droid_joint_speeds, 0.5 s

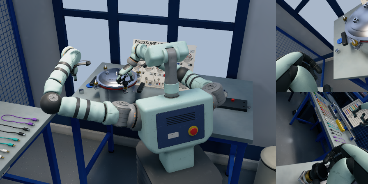R joints 91 19 -38 87 119 -106 20, 461 106 1034, 0 -1 -100, -6 100 -1, 24, tips 13 14 91, 14 65 92, 5 36 62. L joints 89 110 -51 115 124 -88 60, 464 377 1116, 0 0 -100, -100 0 0, 18, tips 14 -18 91, 14 -60 92, 5 -37 63. Torso joints 179. Base. Camera -1033 530 1924, 81 -27 -52, -32 -95 -1

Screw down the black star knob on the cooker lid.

[0.28, -0.26, -0.05, -0.85, 1.06, -0.82, -1.14, 0.75, 0.001, 0.000, 0.000, 0.002, -0.017, 0.000, 0.000, 0.000, 0.000, 0.00, 0.00, 0.00, 0.00, 0.00, -0.01, 0.01, 0.78, 0.000, 0.000, 0.000, 0.000, 0.000, 0.000, 0.000, 0.000, 0.000, 0.000, 0.000, 0.000, 0.000]
